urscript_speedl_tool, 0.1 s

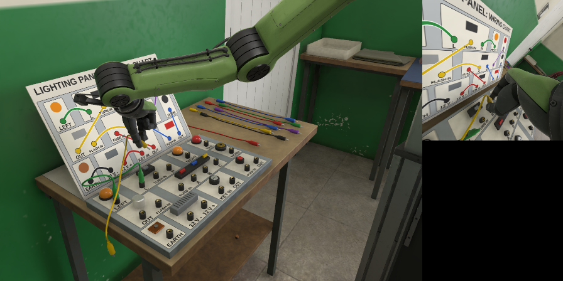R -173 383 722, 4 100 9, 15 -9 98, 1, tips 16 36 124, 16 60 126, 7 44 65, -10 42 58. Camera 1332, 0 47 88, 100 -1 0

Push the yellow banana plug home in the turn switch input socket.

speedl(in_tool([0.003, -0.038, -0.091, 0.08, 0.47, -0.22]), a=5)
rq_move(255)
set_thumb([0.000, 0.000, 0.000])
set_index([0.000, 0.000, 0.000])
set_middle([0.000, 0.005, -0.013])
set_ring([0.000, 0.000, 0.000])
